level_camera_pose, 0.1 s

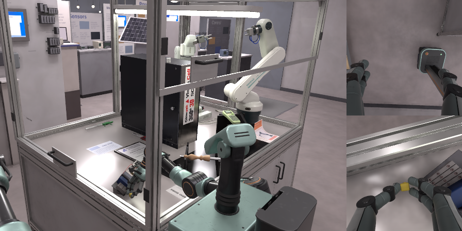R -179 858 1298, -43 86 -29, -57 0 82, 13, tips 0 -14 146, 12 15 147, -12 16 147. L -365 515 505, 0 100 0, 66 0 75, 126, tips 0 75 145, 12 -74 147, -12 -74 147. Camera 896, 1 32 95, 100 -4 0
R455714574457586471443500582013t500500500i500500500m500500500 L409629376500600500566500575126t500500500i500500500m500500500

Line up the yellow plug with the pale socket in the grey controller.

R457711578449583475453498588000t500505498i500496499m500495498
